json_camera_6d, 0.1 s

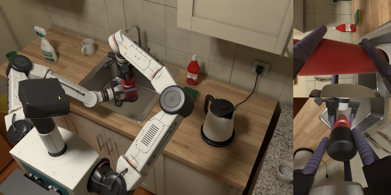R -100 -134 1458, 5 42 90, -94 -27 18, 71. L -65 -49 1624, 94 -23 24, 7 84 54, 103. Camera 1328, -6 -67 -74
{"right": {"position": [-0.100, -0.134, 1.458], "rotation": [-0.324, 0.863, -0.387, -0.945, -0.274, 0.180], "gripper": 0.071}, "left": {"position": [-0.065, -0.049, 1.624], "rotation": [0.329, 0.491, -0.807, 0.071, 0.839, 0.540], "gripper": 0.103}}

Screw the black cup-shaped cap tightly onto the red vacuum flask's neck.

{"right": {"position": [-0.101, -0.133, 1.461], "rotation": [-0.324, 0.863, -0.387, -0.945, -0.274, 0.180], "gripper": 0.062}, "left": {"position": [-0.066, -0.049, 1.623], "rotation": [0.330, 0.495, -0.804, 0.069, 0.837, 0.543], "gripper": 0.093}}
